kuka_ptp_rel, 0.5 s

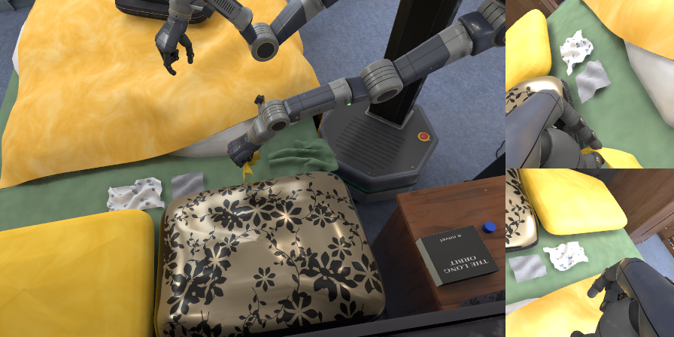R joints 36 65 3 78 15 -109 -19, 536 -480 351, 0 0 -100, 99 -17 0, 29, tips 15 16 124, 15 77 125, 6 43 74, -10 40 66, -21 39 60. L joints -42 68 15 18 -9 -48 -7, 594 -246 107, 0 0 -100, -73 68 0, 0, tips 14 -30 124, 19 -43 123, 6 -45 63, -10 -43 56, -22 -42 51. Torso joints 332. Camera 955 196 1013, -33 -38 -86, -60 79 -12

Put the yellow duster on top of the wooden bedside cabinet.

R: PTP_REL {A1 -0.01, A2 -0.32, A3 -0.03, A4 0.04, A5 0.01, A6 0.29, A7 -0.05}
R: GRIP(29.1)
L: PTP_REL {A1 0.01, A2 -0.36, A3 -0.23, A4 0.33, A5 0.27, A6 0.02, A7 -0.04}
SET_torso({t1 10.6})
